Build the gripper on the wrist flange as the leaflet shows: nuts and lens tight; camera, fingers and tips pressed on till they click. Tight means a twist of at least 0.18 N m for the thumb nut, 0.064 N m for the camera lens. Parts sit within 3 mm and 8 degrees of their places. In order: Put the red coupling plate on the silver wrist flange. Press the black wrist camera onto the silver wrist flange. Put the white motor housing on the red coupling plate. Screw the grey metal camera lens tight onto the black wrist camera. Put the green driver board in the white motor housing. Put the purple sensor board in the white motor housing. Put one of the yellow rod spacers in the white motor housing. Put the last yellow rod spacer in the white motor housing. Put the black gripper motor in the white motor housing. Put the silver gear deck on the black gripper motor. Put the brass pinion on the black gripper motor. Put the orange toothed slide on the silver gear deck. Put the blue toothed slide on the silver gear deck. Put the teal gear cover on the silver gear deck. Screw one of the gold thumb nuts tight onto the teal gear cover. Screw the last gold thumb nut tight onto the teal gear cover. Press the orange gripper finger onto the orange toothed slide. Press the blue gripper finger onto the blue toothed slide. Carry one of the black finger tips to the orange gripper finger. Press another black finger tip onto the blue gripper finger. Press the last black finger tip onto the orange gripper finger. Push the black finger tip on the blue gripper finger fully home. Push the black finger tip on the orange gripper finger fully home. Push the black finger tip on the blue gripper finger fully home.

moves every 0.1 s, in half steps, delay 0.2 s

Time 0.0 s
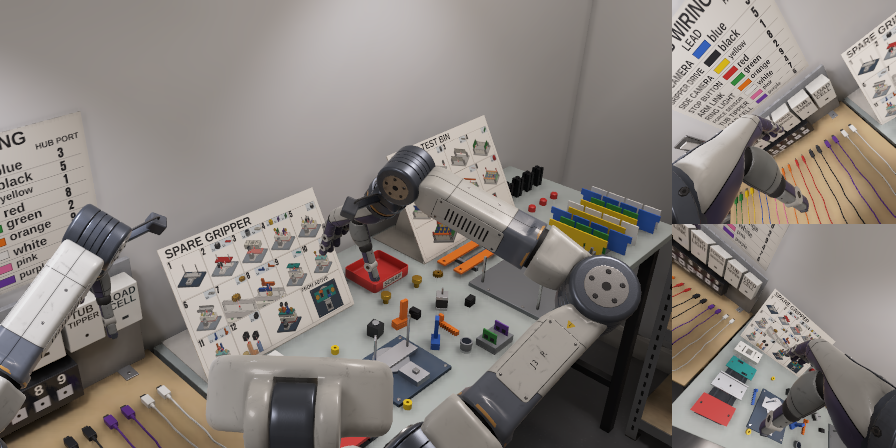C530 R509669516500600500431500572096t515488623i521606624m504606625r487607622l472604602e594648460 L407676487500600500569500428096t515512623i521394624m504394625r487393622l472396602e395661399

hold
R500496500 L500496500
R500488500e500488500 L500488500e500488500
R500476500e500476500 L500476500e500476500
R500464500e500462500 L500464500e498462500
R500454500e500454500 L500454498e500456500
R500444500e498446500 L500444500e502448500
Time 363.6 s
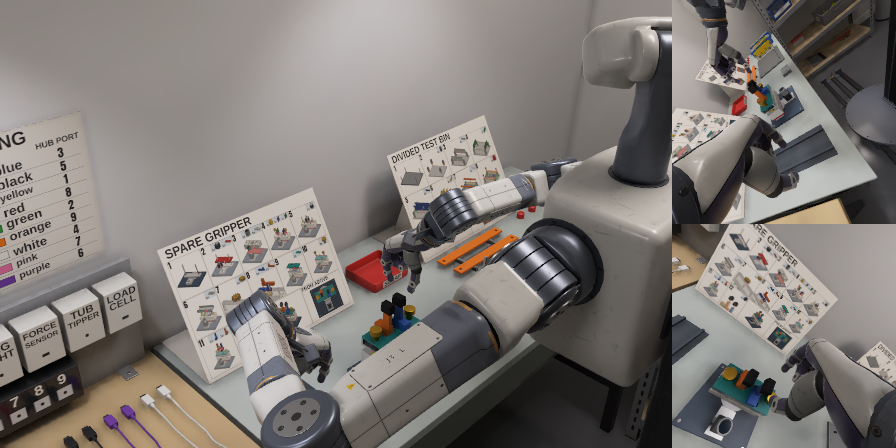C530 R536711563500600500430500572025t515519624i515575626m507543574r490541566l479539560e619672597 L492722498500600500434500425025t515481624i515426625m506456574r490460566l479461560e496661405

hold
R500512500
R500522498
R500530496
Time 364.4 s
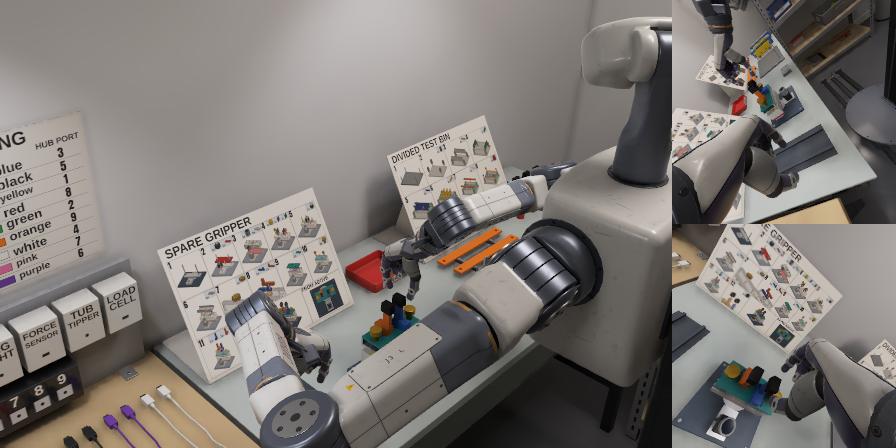C530 R536716562500600500431500572025t515519624i515575626m507543574r490541566l479539560e619674596 L492722498500600500434500425025t515481624i515426625m506456574r490460566l479461560e496661405

hold
hold
Rt500505500i500494500
hold
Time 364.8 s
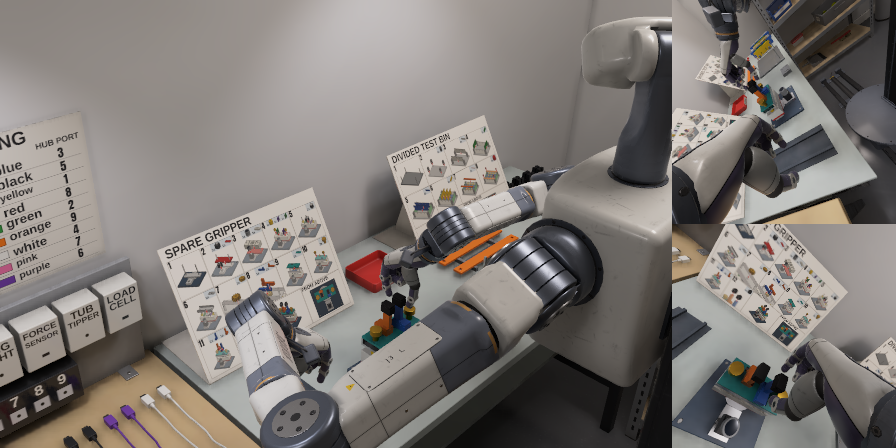C530 R536720562500600500431500572025t515519624i515575626m507543574r490541566l479539560e620676595 L492722498500600500434500425025t515481624i515426625m506456574r490460566l479461560e496661405

Rt500505500i500494500
Rt500505500i500494500
Rt500504500i500494500
Rt500504500i500493500
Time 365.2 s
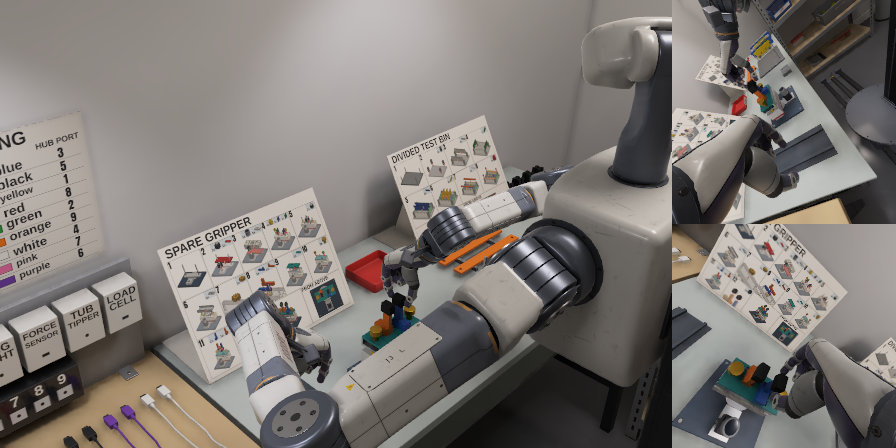C530 R536720562500600500431500572017t515524624i515569626m507543574r490541566l479539560e620676595 L492722498500600500434500425025t515481624i515426625m506456574r490460566l479461560e496661405

Rt500505500i501493500
Rt500504499i501495498
Rt501512497i502487496m500500498r500500498l500500498
Rt502520493i503480492m500500497r500500497l501500497
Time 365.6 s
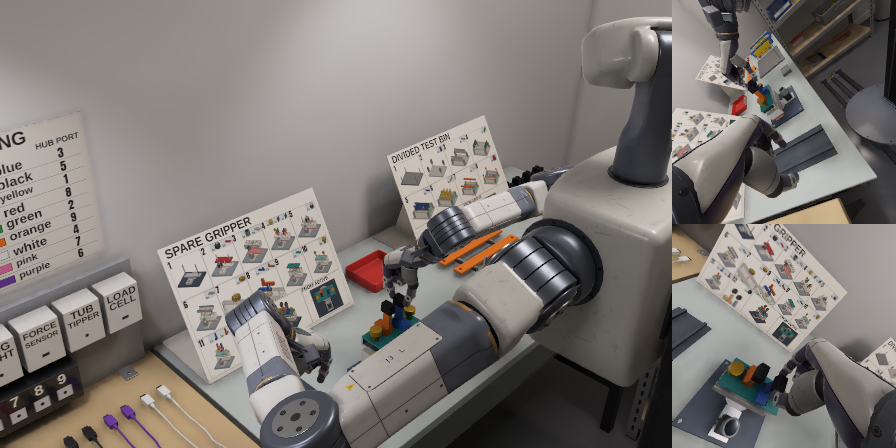C530 R536720562500600500431500572012t515527625i515564627m507543574r490541566l479539560e620676595 L492722498500600500434500425025t515481624i515426625m506456574r490460566l479461560e496661405

Rt502522493i503479492
R500500502t502523493i504478492m500500497r500500497l501501497
R502500502t502522493m500500497r500500497
Rm500500497l500500498
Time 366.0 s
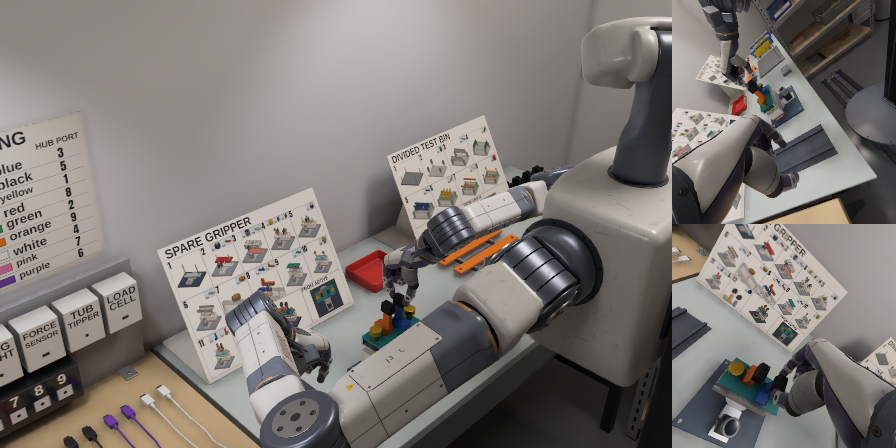C530 R536720562500600500431500572010t515528624i515562625m507544571r490541563l479539557e620676595 L492722498500600500434500425025t515481624i515426625m506456574r490460566l479461560e496661405

R504500502m500500497r500500497l500500498
hold
R504502504m500500497r500501497l500501498
R504502504
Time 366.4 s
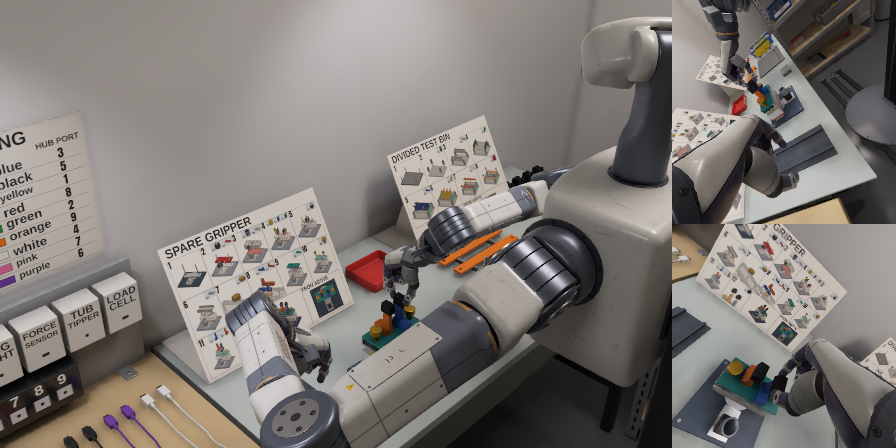C530 R536720562500600500431500572010t515528624i516562626m507544568r490540560l479540554e620676595 L492722498500600500434500425025t515481624i515426625m506456574r490460566l479461560e496661405

Rm500500497r500501498l500501498
hold
hold
Rt500511497i501489496
R502500502t500499500i500499500m500500501r500500501l500500501
